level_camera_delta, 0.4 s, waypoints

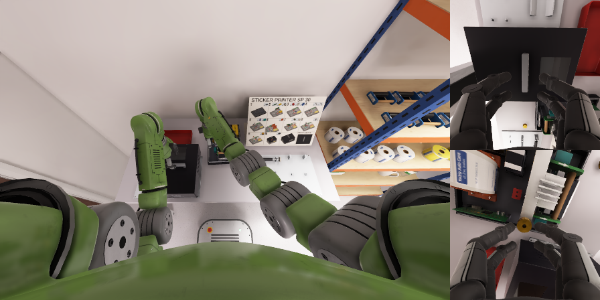R -78 707 462, 0 100 0, 33 0 -94, 31, tips 18 -24 147, 18 24 147, -18 23 147, -18 -23 147. L -252 637 313, 0 100 0, 0 0 100, 46, tips 18 31 147, 18 -31 146, -18 -31 147, -18 31 146. Base. Head 0 60. Camera 824, 0 87 50, 100 0 0

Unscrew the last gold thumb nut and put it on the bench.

R499501508500552500499t500500500i500500500m500500500r500500500 L500500500500500500501t500500500i500499500m500499500r500500500 B500500500
